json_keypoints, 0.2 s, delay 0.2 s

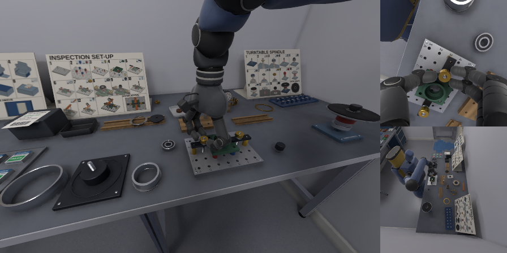R 435 -66 60, 1 0 -100, 84 54 0, 25, tips 0 -25 159, 15 23 160, -15 23 160. Base. Head -3 34. Camera 142 -8 316, 83 -4 -56, -5 -100 0
{"arm": {"points": [434.1, -66.5, 179.8, 415.8, -78.7, 59.7, 453.8, -54.2, 60.0], "thumb": [0.0, -24.7, 158.6], "index": [15.2, 23.2, 160.1], "middle": [-15.2, 22.6, 160.0]}, "base": [0.0, 0.0, 0.000], "head": [-0.053, 0.594]}

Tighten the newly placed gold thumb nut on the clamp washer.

{"arm": {"points": [436.0, -67.5, 180.6, 427.6, -88.1, 60.6, 445.3, -46.8, 60.7], "index": [15.2, 23.5, 160.0], "middle": [-15.2, 22.8, 159.9]}, "base": [0.0, 0.1, 0.000]}
